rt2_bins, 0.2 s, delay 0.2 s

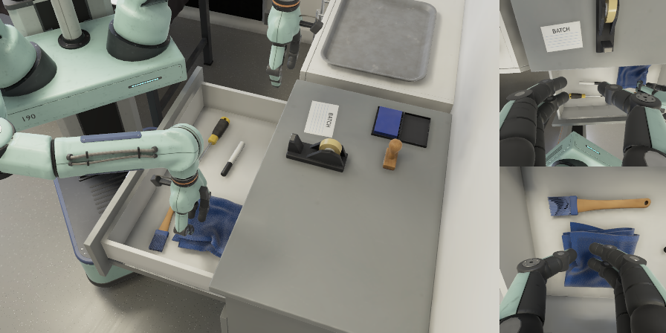R 569 106 76, 1 0 -100, -71 71 0, 20, tips 0 -22 176, 15 20 178, -15 20 178. L 431 416 342, 0 0 -100, 71 -70 0, 52, tips 0 38 176, 15 -37 178, -15 -37 178. Camera 1215 -55 1094, -57 28 -78, 44 90 0

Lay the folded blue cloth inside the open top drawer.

0 128 128 128 128 128 128 222 128 128 128 128 128 128 128 128 128 128 128 128 128 128 128 167 128 128 128 128 128 128 128 128 128
